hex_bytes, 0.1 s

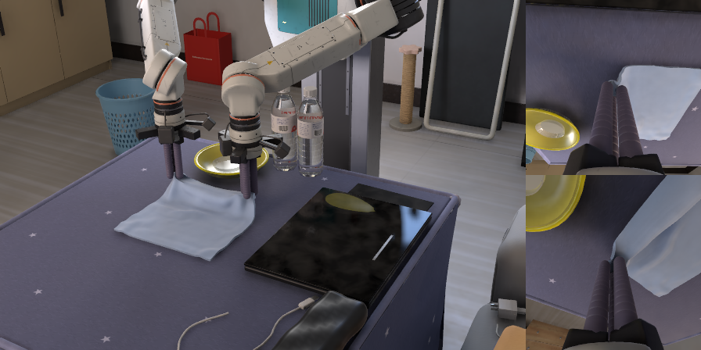R -230 729 1442, 0 100 0, 82 0 -58, 9. L -58 729 1340, 0 100 0, -26 0 -96, 9. Camera 1460, -2 46 89, 100 4 0

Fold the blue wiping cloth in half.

7EB8057EA800800800F5E7FF80E7ED800800800F67
